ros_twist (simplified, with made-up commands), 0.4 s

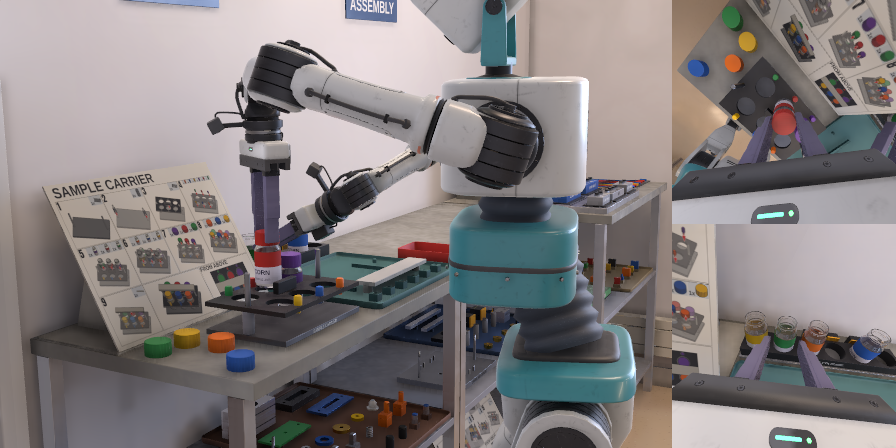R 580 -317 80, 84 -22 -50, -25 -97 0, 51. L 477 -35 161, 0 0 -100, 66 -75 0, 42. Base. Camera -61 1422 446, 27 -95 -17, -96 -27 -2

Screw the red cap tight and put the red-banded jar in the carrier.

right_twist: {linear: {x: 0.000, y: 0.000, z: 0.000}, angular: {x: 0.00, y: 0.00, z: 0.00}}
right_gripper: {position: 0.051}
left_twist: {linear: {x: 0.000, y: 0.000, z: -0.026}, angular: {x: 0.00, y: 0.00, z: 0.00}}
left_gripper: {position: 0.032}
cmd_vel: {linear: {x: 0.000, y: 0.000}, angular: {z: 0.000}}
